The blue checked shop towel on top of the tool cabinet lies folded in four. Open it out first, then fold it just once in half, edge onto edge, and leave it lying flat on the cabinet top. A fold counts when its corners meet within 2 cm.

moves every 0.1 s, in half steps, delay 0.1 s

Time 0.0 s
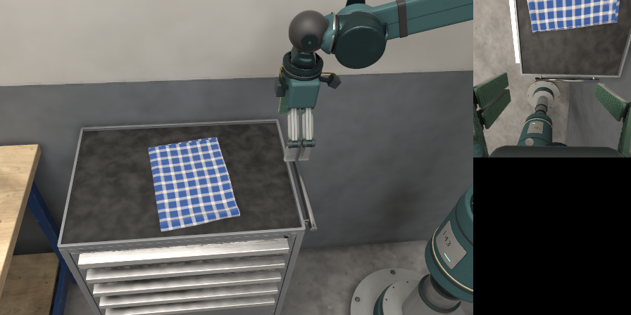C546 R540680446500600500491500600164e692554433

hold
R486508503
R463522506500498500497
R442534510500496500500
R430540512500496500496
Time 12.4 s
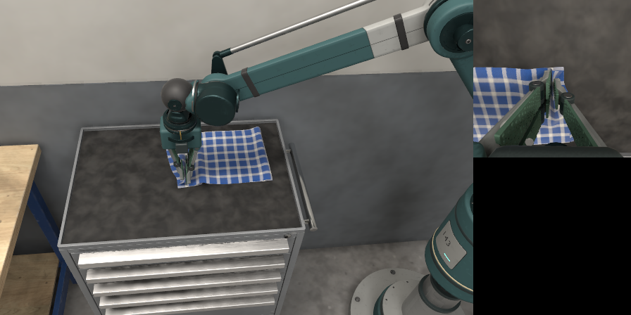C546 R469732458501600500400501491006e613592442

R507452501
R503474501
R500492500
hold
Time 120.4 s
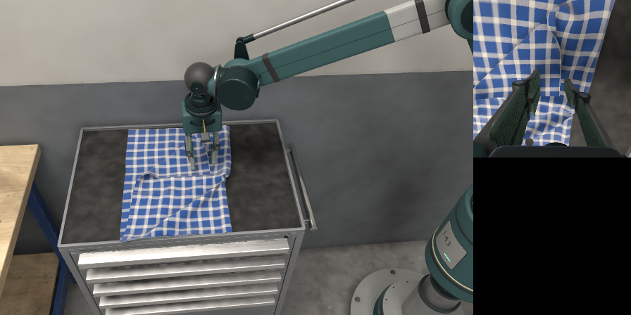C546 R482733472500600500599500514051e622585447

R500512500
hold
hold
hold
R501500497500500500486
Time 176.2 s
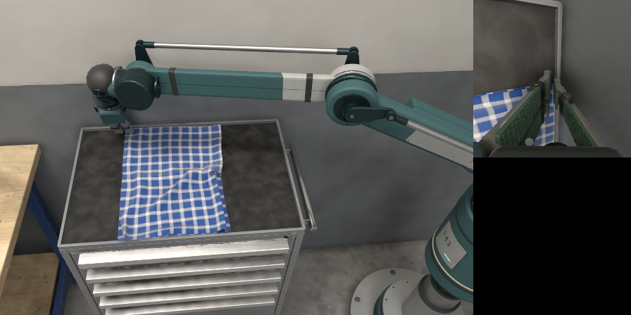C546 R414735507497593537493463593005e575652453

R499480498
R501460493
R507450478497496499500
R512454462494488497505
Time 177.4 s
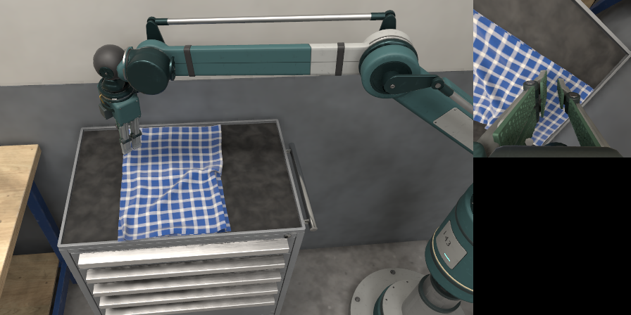C546 R427717471497600506433494574022e588624447

R517502412490444494500
R511506413495442496504
R508506417498442496500
R506510418498444496500
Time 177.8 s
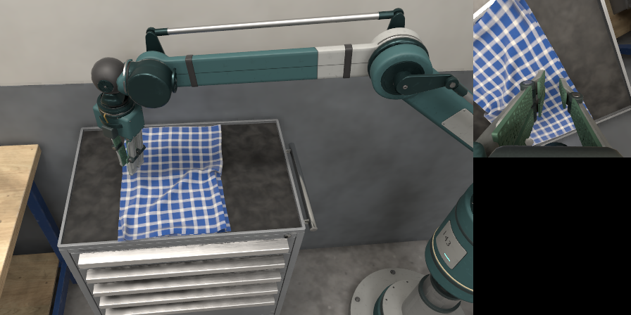C546 R430717449500600501406499533030e590618438

R507510427497450499500
R505506436497456499504
R505504450499466498500
R504504464499476498500
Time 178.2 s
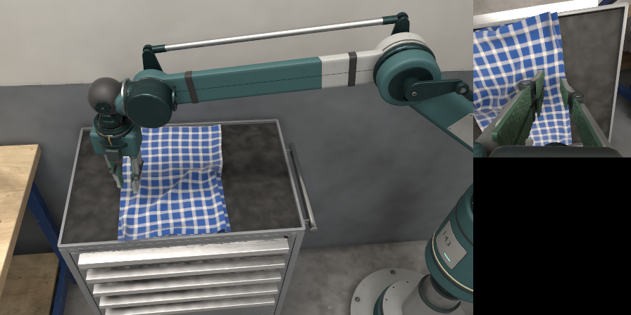C546 R432719435500600501400500500034e591617432

R501502481497488499500
hold
R500500500
hold
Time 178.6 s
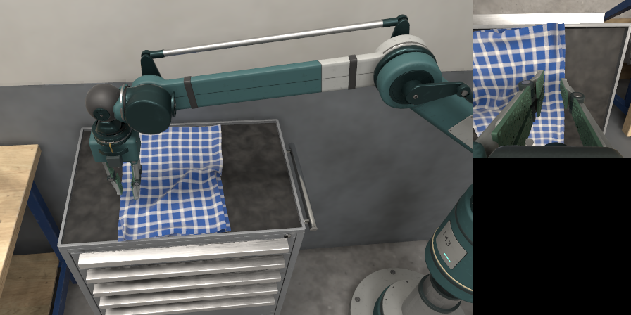C546 R432719432501600500400501494034e591617431

R500500500
hold
R499502489500498500500
R498504470
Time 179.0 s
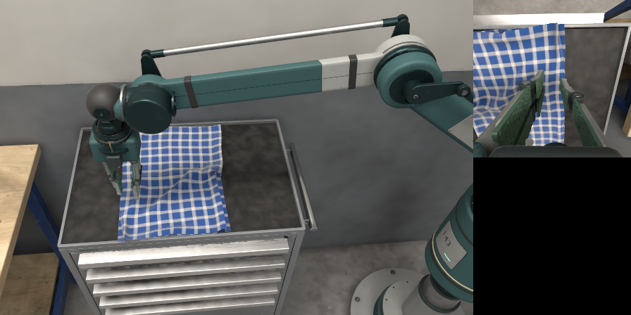C546 R432719431501600500400501494034e591618431

R497508447501496502500
R497510434501494502500
R497512425500494500500
R494518420500492500500
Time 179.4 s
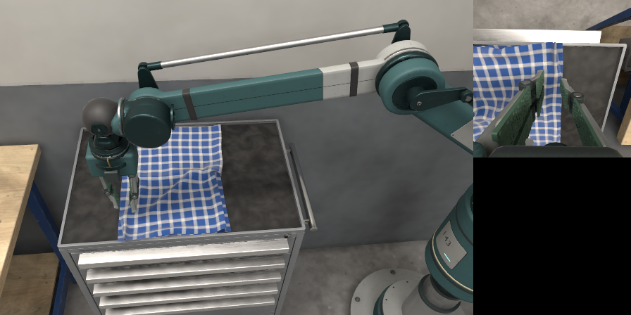C546 R431721420500600500400500491034e590618427

R496528432
R498542454
R499544476498498501500
R501536488
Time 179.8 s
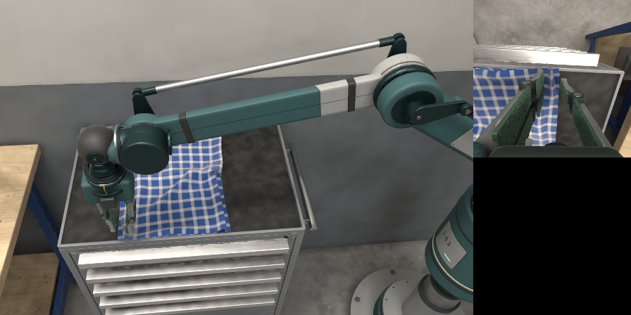C546 R430729407499600501401500487034e588622420

R502524495
hold
hold
R500500500
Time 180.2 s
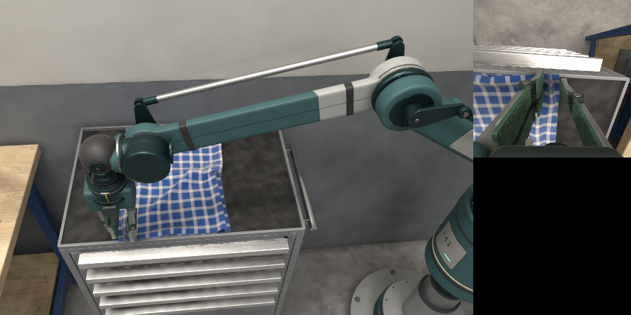C546 R431733406499600500401499487034e588622420

hold
R500500500499500498486
R503500501499502498500
R503502501500502500475
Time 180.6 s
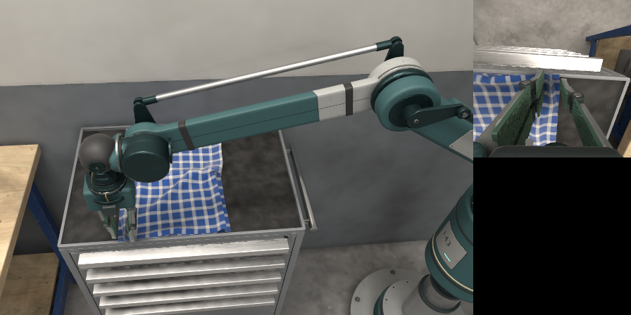C546 R431733406500600500401500487034e588623420

R504500500
R502502499500500500466
hold
R500502500
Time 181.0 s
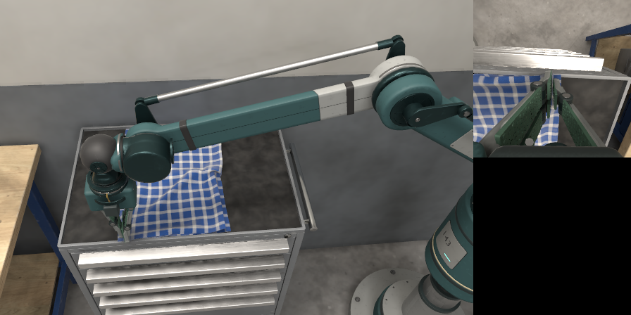C546 R431733406500600500401500488002e588622420

hold
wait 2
R504492500499500512500
R507482501499500523500
R512474501497500529500
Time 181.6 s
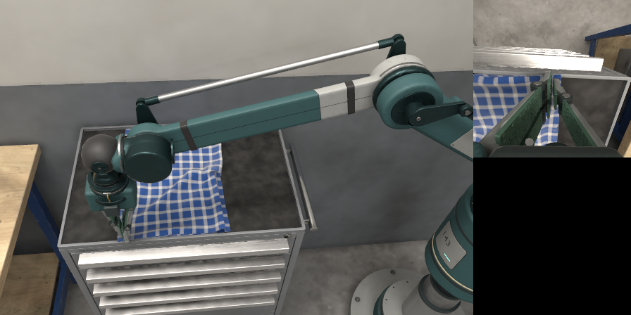C546 R431733406497600500401497488002e590620420

R510480502495498525500
R505486502497498515500
hold
hold
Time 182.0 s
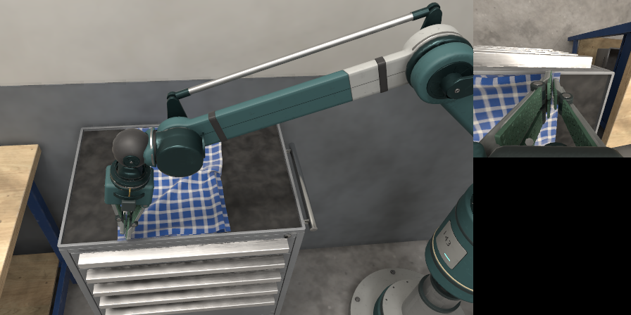C546 R433728406479598497403479487002e601605421

R500500500
R500500500500500500540
R498498501500500500540
R496496500500500500540
